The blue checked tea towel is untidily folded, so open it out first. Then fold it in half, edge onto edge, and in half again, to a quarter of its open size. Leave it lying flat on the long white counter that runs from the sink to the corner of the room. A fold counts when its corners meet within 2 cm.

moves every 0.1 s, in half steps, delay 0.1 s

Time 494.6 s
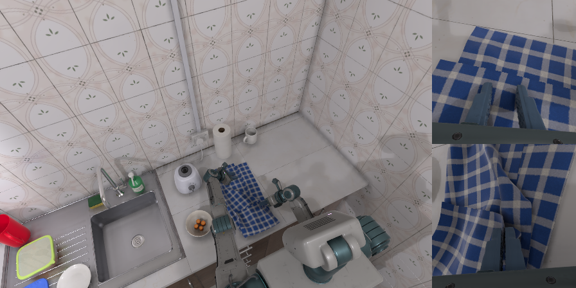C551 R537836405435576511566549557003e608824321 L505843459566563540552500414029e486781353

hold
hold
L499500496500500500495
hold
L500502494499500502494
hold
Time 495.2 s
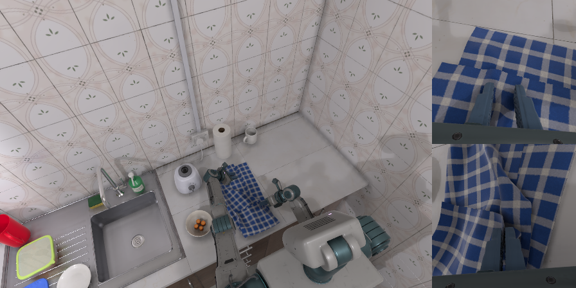C551 R537836405435576511566549556003e608824321 L505843459566563540552500414019e486781352

hold
hold
L501500496
L501500496498500499495
hold
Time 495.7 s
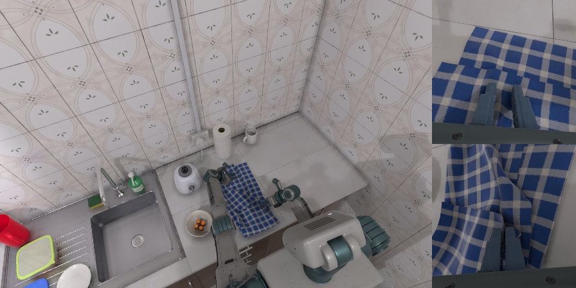C551 R537836405435576511566549557003e608824321 L505843459566564540552500414015e487781352

hold
hold
hold
L501500496500500500495
hold
hold
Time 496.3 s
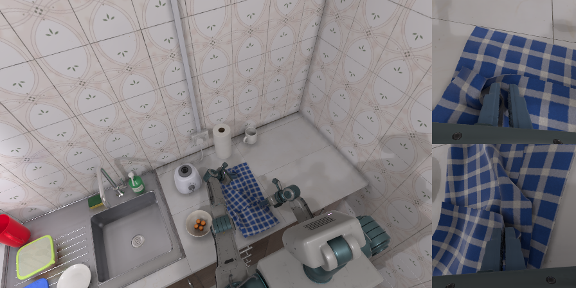C551 R537836405435576511566549557003e608824321 L505843459566564540552500414010e487781353

hold
L499500496500500500497
hold
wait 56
L501496496
L501490496
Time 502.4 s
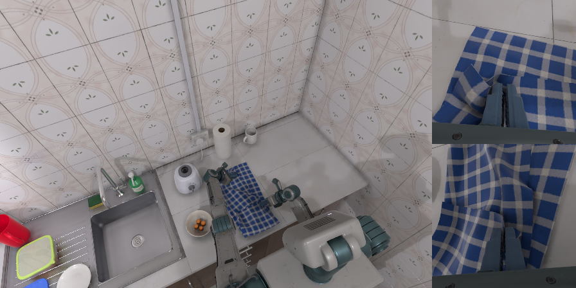C551 R537836405435576511566549557003e608824321 L505843459566563540552500414005e486781352

L504482495499500502495
L506476496
L510472495
L514474496
L520478498
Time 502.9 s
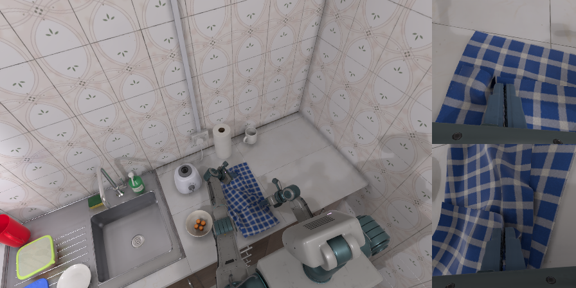C551 R537836405435576511566549556003e608824321 L506840459566564540552500414002e489784351

L523478502
L525482502
L521486501
L515490499
hold
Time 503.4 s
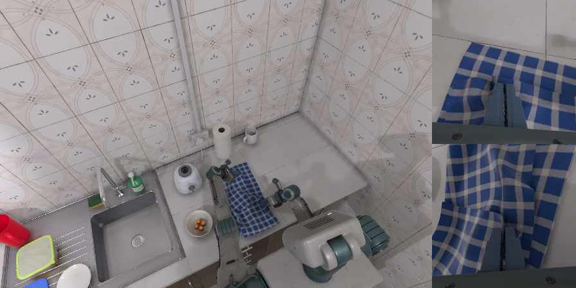C551 R537836405435576511566549556003e608824321 L510837460566564540552500414002e492785350

hold
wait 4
L501498498
L505498498
L512498496
L522498497
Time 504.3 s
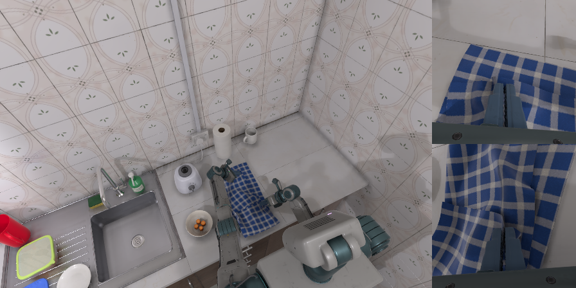C551 R537836405435576511566549556003e608824321 L511837460566564540552500414002e492784350

L529500495
L533500497
L535502497
L535502497
L535502497
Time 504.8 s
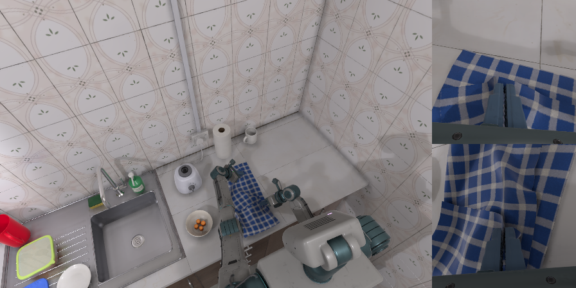C551 R537836405435576511566549556003e608824321 L517838460566564540552500414002e496785350

L533502497
L534504495
L532508494
L530512491
L526512492
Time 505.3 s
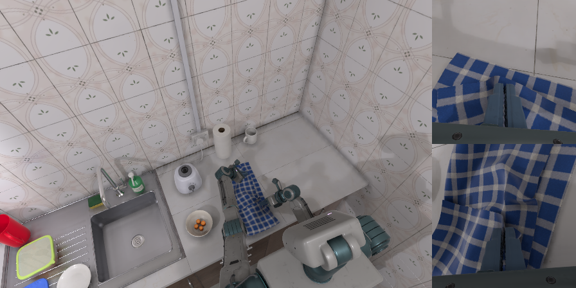C551 R537836405435576511566549556003e608824321 L524840459566564540552500414002e500786350

L520510492
L512506496
hold
hold
hold
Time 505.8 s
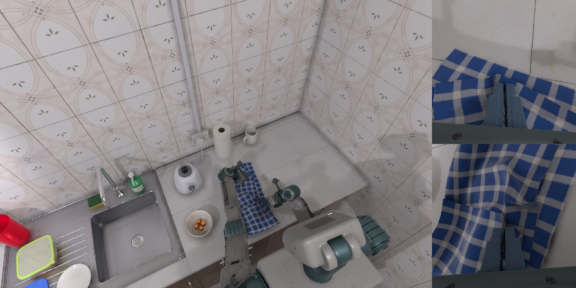C551 R537836405435576511566549556003e608824321 L526842459566564540552500414002e501786349

hold
L501496496501500498523
hold
hold
L499496497500500500500
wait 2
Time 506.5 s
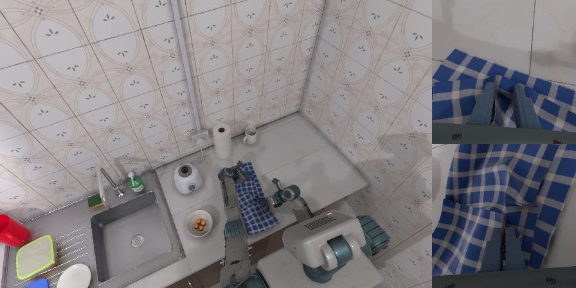C551 R537836405435576511566549556003e608824321 L526841459566564540552499414025e501786349

L499496497500500500523
hold
hold
hold
L496490494500500500492
L491474490
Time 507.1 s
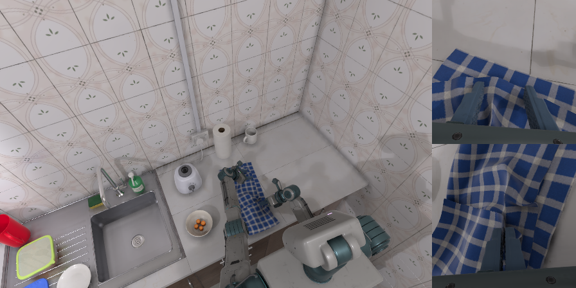C551 R537836405435576511566549556003e608824321 L526841459566564540552499414048e501786349

L479456482499498502500
L463440472499496504514
L445434462496494505508
L430434452495490509500
L416440448494488511500
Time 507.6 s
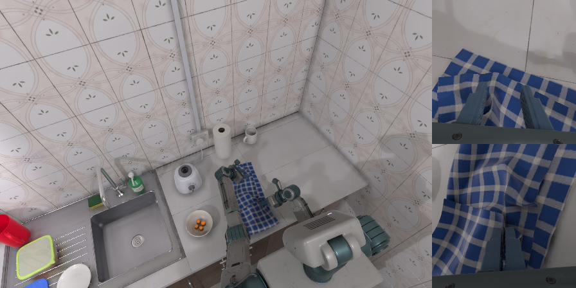C551 R537836405435576510566549556003e608824321 L517830453562567541555500416059e502793343

L411446444494488511500
L410448443492488510485
L411450444492486512500
L412454442490484511500
L413454440489482513500
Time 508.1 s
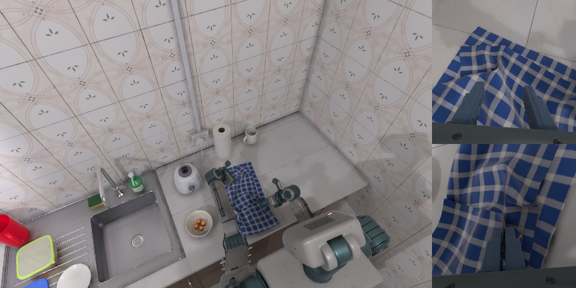C551 R537836405435576510566549556003e608824321 L500821443553573543563500422047e499800336

L412458436487480513497
L410458435487480513507
L410458435487480513500
L411458433487480513500
L413458434487480513497
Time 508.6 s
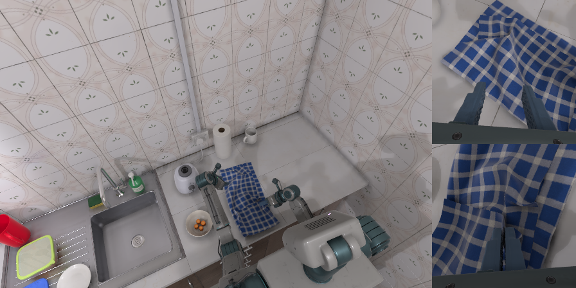C551 R537836405435576511566549557003e608824321 L485814432542580543572499430044e493804330

L413460432487482513507
L423466435490482511500
L435474444490486509500
L453482458493490508500
hold
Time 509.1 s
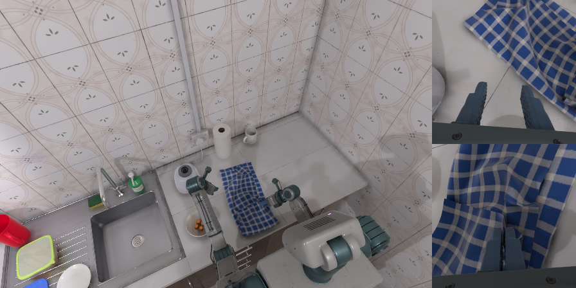C551 R537836405435576511566549557003e608824321 L470808419531586541579500439041e485806326

L487494489
hold
L499498497500498500503
hold
L501498498500500500496
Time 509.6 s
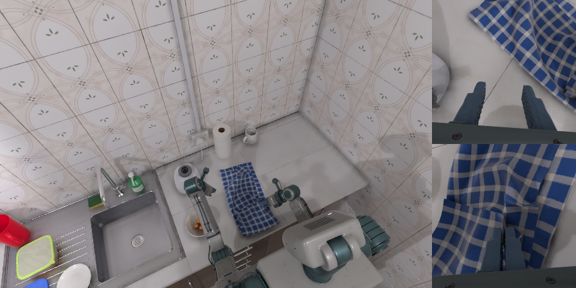C551 R537836405435576511566549557003e608824321 L469808419530586541580500440044e484806325

hold
L501496498
L501496498500500500506
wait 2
L507504511503498499496
L515512529503498499486
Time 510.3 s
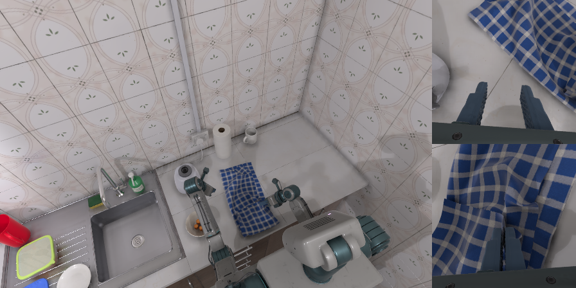C551 R537836405435576511566549556003e608824321 L469808419530586541580500440040e484806326

L527524552503496497500
L537532570506494496477
L542540580506492496500
L541544582508490494481
L541548582508490494500
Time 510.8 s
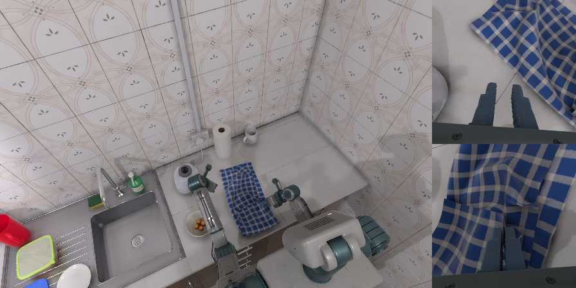C551 R537836405435576511566549556003e608824321 L475814432531584544582500443008e490803331

L542552580508490494492
L542554580508490496500
L543556578508490496500
L541558578510492497500
L538560574508494496500
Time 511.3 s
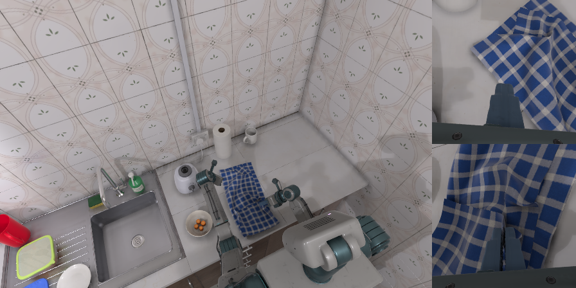C551 R537836405435576511566549556003e608824321 L483825448531581550586500448000e494799336

L537560572508494496500
L534562567508494496500
L531556557508494496500
L525546545
L515536529
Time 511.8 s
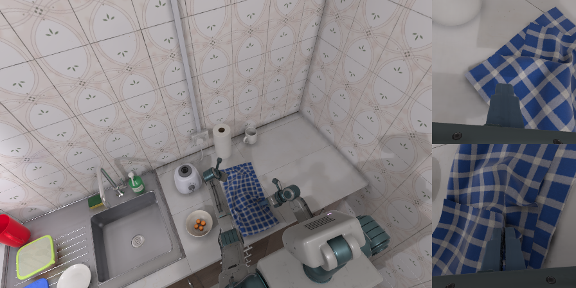C551 R537836405435576511566549556003e608824321 L489836460531578554587500451000e495793343

L508530513503498499500
L502524505
L500520500
L501516498
L501514498
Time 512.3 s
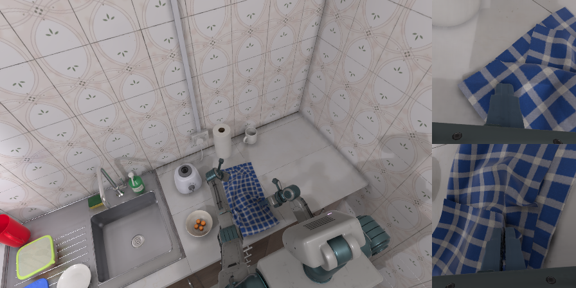C551 R537836405435576511566549556003e608824321 L490843463531577556588500452000e494792344

hold
hold
hold
hold
L496500494
L491500490
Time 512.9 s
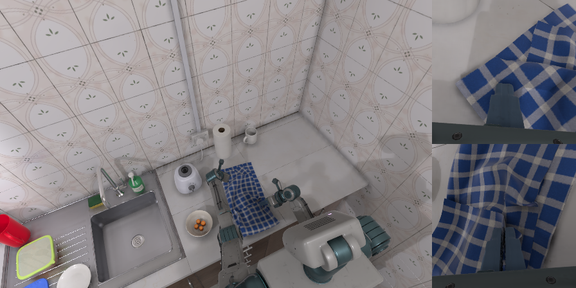C551 R537836405435576511566549557003e608824321 L490844463531577556588500452000e494792344

L486500485
L482502479
L479502476
L477500475
L475500474
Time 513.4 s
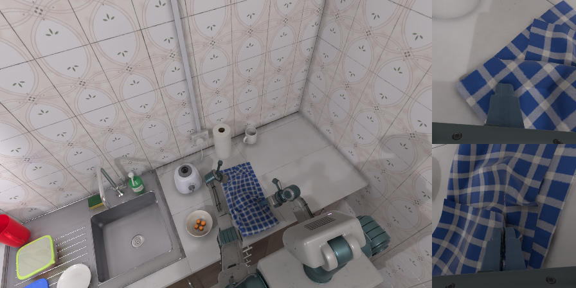C551 R537836405435576511566549557003e608824321 L487844460531577556588500452000e493794342

L475502474
L479502476
L484502480
hold
hold
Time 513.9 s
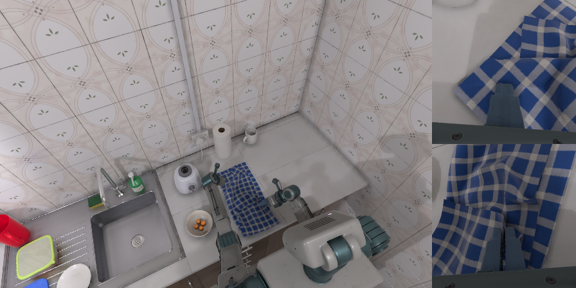C551 R537836405435576511566549557003e608824321 L484844456531577556588500452000e492797338

L496502494
hold
hold
L494500492499498502500
L487500487497494501500
L480500478497488501500
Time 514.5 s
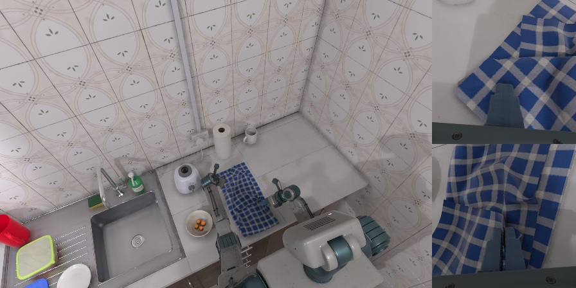C551 R537836405435576511566549557003e608824321 L483844455530577556588500453000e492798338

L472500471497482501500
L467500465497478501500
L466500463497478501500
L464500462497478501500
L464500462497478501500
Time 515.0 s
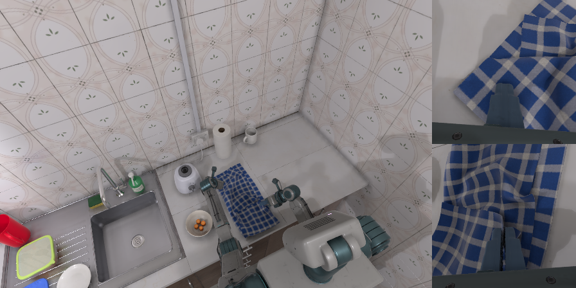C551 R537836405435576511566549557003e608824321 L477844449522578558594500465000e493803332

L464500462497476501500
L466500463496476501500
L468500464496476501500
L468502464496478501500
L468502464497478501500
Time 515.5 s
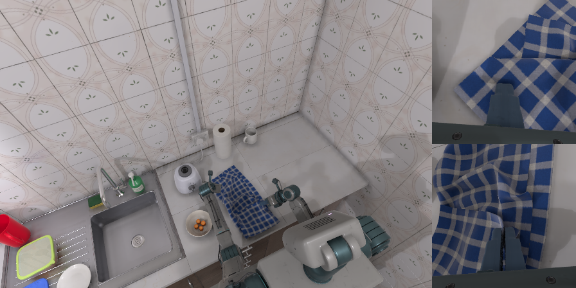C551 R537836405435576511566549557003e608824321 L471844442512579559598500480000e494807325

L467500465497478501500
L471502469497480501500
L475500474497484501514
L483488481497490501507
L494472487497496501512
